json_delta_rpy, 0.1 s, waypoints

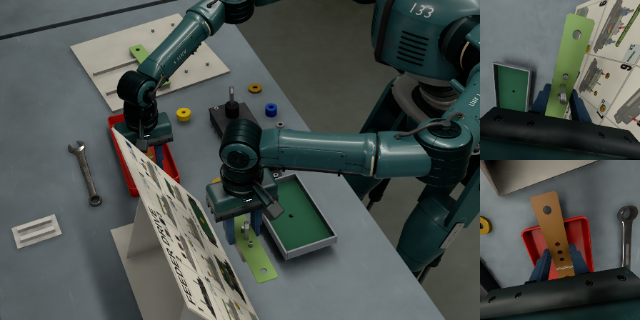R 624 -137 31, 0 2 -100, 99 -13 -1, 35. L 576 222 159, 0 -1 -100, 100 -8 0, 36. Base. Camera 933 973 1128, -31 -65 -69, -90 44 -2

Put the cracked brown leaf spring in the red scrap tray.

{"right": {"position": {"x": -1.1, "y": -1.1, "z": -15.3}, "rotation": {"roll": -0.5, "pitch": 0.3, "yaw": 0.0}, "grip": 0.00}, "left": {"position": {"x": 1.5, "y": -1.0, "z": -0.2}, "rotation": {"roll": 0.0, "pitch": 0.3, "yaw": -0.7}, "grip": 0.24}, "base": {"forward": 0.5, "left": 0.0, "turn_left": 0.0}}
